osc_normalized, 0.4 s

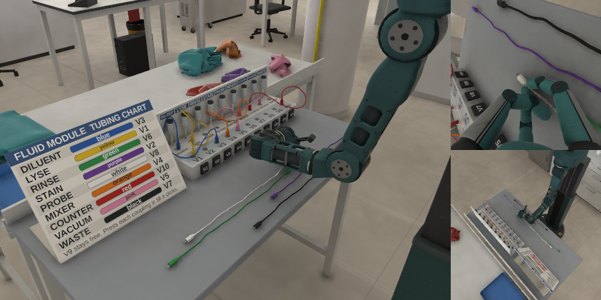R 413 -162 907, 3 -64 -77, -3 77 -64, 17, tips 0 30 106, 9 5 149, -9 5 149. Base. Camera -168 782 1625, 59 -60 -54, -72 -69 0

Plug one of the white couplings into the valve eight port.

[-0.001, 0.017, 0.160, 0.000, 0.000, 0.000, 0.99, 0.000, -0.006, -0.001, -0.023, -0.011, -0.016, 0.000, 0.000, 0.000, 0.000, 0.000, 0.000]
